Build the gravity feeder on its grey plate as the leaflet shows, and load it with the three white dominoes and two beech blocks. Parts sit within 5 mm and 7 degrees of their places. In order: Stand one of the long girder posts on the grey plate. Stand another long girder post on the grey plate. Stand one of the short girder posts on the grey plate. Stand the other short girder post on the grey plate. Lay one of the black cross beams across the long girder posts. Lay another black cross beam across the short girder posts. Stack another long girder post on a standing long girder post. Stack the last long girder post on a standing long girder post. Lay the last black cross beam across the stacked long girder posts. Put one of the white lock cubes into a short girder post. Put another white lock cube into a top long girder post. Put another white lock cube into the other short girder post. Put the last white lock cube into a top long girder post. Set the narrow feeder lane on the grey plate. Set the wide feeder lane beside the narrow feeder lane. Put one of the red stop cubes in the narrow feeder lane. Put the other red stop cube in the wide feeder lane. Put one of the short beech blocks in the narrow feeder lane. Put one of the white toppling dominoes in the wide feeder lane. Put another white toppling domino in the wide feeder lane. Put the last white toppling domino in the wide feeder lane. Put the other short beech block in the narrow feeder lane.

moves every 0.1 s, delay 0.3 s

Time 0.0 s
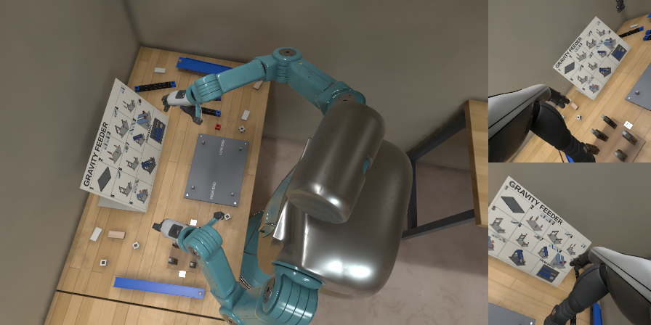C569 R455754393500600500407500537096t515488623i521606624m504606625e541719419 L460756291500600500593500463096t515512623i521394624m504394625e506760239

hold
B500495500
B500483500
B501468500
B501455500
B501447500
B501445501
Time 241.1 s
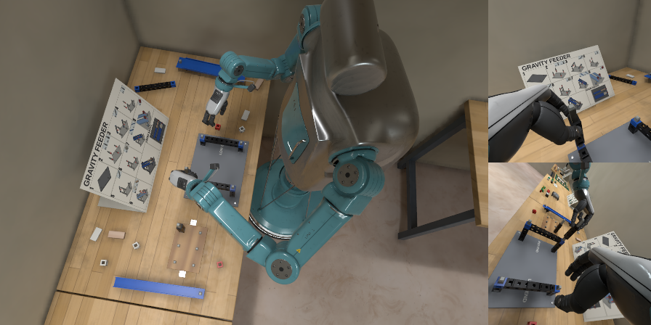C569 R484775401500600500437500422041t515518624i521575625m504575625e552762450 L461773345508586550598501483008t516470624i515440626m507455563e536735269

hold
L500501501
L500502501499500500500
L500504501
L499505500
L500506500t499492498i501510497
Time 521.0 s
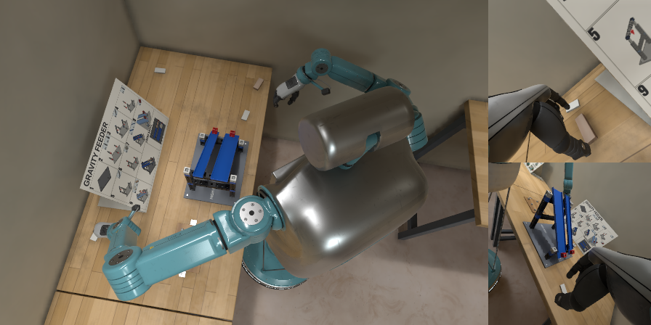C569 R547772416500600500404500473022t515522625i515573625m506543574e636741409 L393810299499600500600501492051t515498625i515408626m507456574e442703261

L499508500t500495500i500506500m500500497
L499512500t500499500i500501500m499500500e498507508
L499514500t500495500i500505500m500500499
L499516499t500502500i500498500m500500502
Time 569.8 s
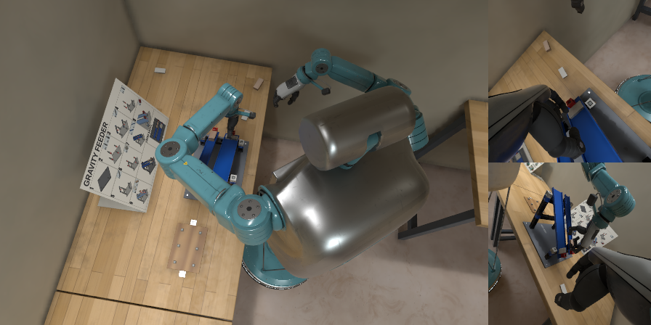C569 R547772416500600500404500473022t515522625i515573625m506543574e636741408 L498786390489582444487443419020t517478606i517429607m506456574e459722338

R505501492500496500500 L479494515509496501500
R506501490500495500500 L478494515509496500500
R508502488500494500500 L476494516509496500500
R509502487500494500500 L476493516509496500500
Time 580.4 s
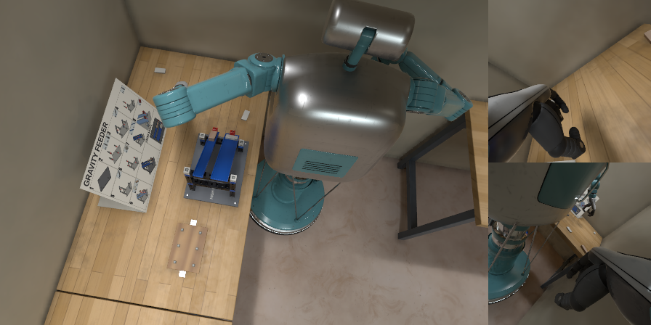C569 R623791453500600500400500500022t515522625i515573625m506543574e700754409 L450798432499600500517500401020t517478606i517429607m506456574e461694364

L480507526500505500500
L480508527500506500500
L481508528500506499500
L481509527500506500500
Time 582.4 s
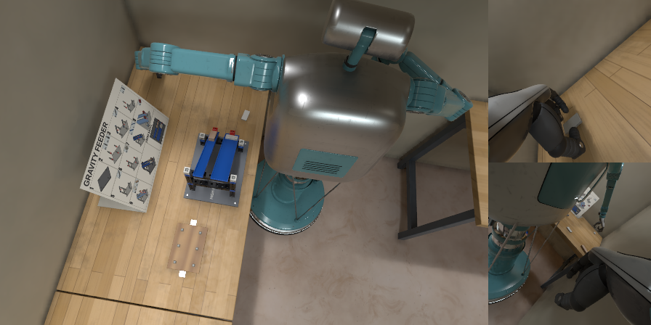C569 R623791453500600500400500500022t515522625i515573625m506543574e700754409 L419815482500600500493500400020t517478606i517429607m506456574e446716420

hold
hold
hold
hold
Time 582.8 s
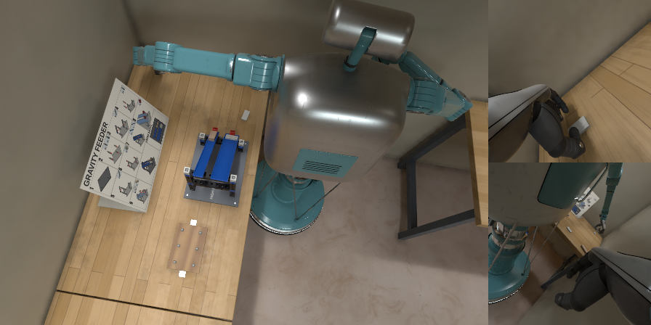C569 R623791452500600500400500500022t515522625i515573625m506543574e700754409 L416816487500600500492500400020t517478606i517429607m506456574e447721424

L499500500
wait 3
L499504499501501500500
L498507499
L497511500500501501500
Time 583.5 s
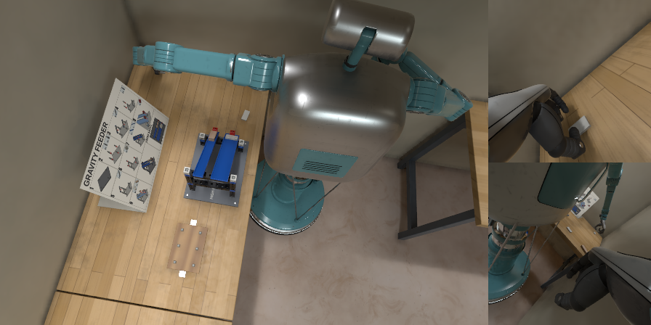C569 R623791453500600500400500500022t515522625i515573625m506543574e700754409 L416816487500600500492500400020t517478606i517429607m506456574e447721424

L497513500
L498514500500501500500
L499512501
L499510501
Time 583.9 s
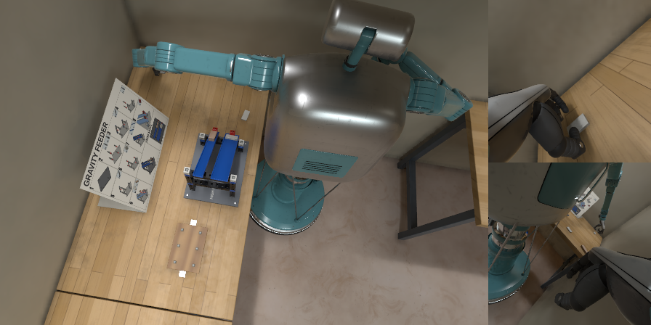C569 R623791452500600500400500500022t515522625i515573625m506543574e700754409 L415819487500600501490500400020t517478606i517429607m506456574e448724426

L499508501
L499507500
L499505500
L499504500
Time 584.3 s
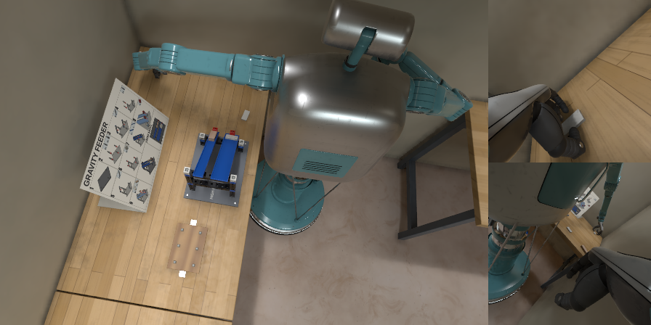C569 R623791453500600500400500500022t515522625i515573625m506543574e700754409 L415824487500600501490500401020t517478606i517429607m506456574e450729429

L500504500
Li500500501
hold
Lt500500501
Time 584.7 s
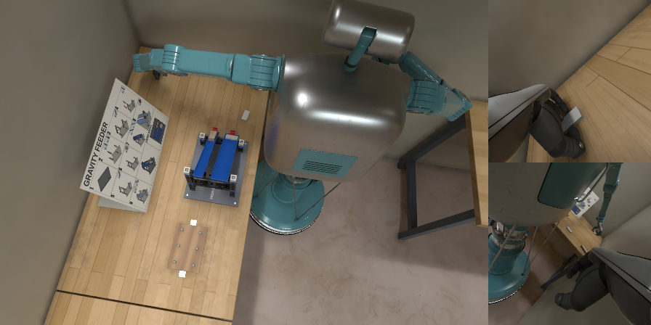C569 R623791452500600500400500500022t515522625i515573625m506543574e700754409 L414826487500600501490501401020t517478606i517429607m506456574e451732430

Li499499502
hold
Lt499500501
hold
Lt500495500i500504501
hold
Li501505500
Li501505500
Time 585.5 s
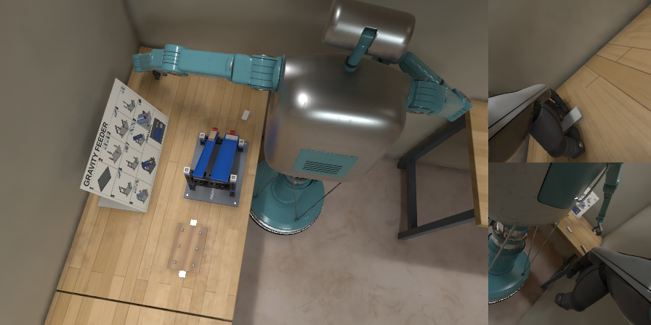C569 R623791452500600500400500500022t515522625i515573625m506543574e700754409 L415826487500600501490501401020t517478606i517429607m506456574e451732430

L501504499
Lt501498501i500504501
Lt500501500i499500500
Lt500499500i500501500m500500498
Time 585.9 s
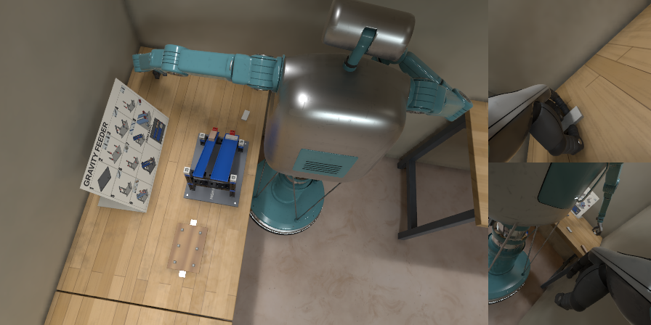C569 R623791452500600500400500500022t515522625i515573625m506543574e700754409 L414826487500600501490501401012t517473606i518435607m506456574e451732430

L501503500m500500497
L501501500i500502500m500500497
L501499500m500500497
L501496500i500502500m500500497
L500494499
L500494499
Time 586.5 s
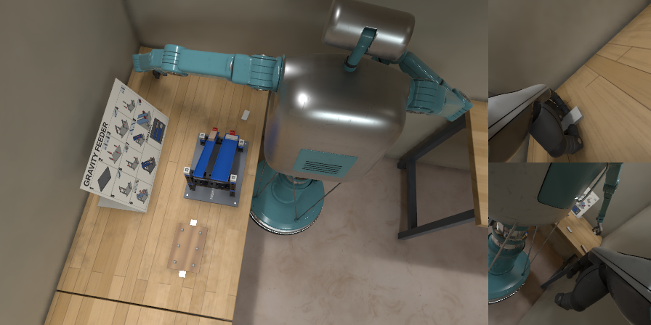C569 R623791452500600500400500500022t515522625i515573625m506543574e700754409 L414826487500600501490501401011t517472606i518436607m506456571e451732430

L499495500m500500501
L500496501
hold
hold
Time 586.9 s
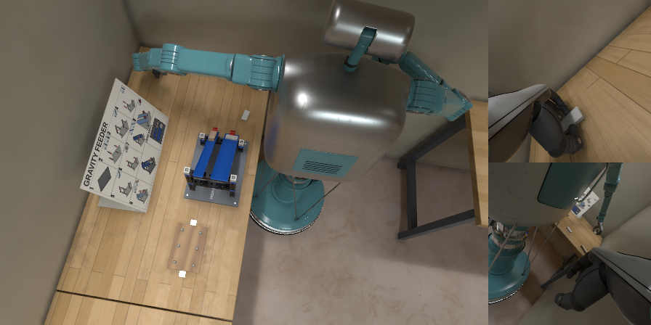C569 R623791452500600500400500500022t515522625i515573625m506543574e700754409 L415824487499600500490500401011t517473606i518436607m506456568e450729429

hold
L504500497
L509499494
L515499489
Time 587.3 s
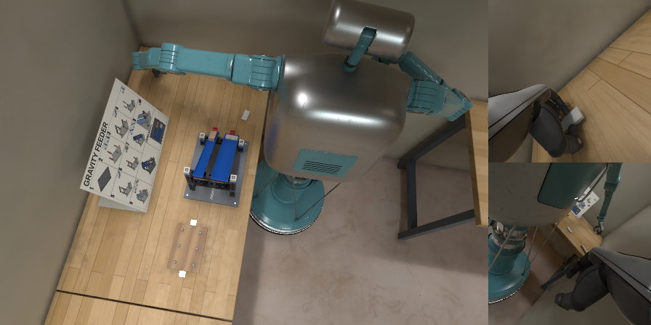C569 R623791452500600500400500500022t515522625i515573625m506543574e700754409 L415823487500600501490501401011t517473606i518436607m506456569e450729429

L519499485500501500500
L521499483
L521499483
L522499484
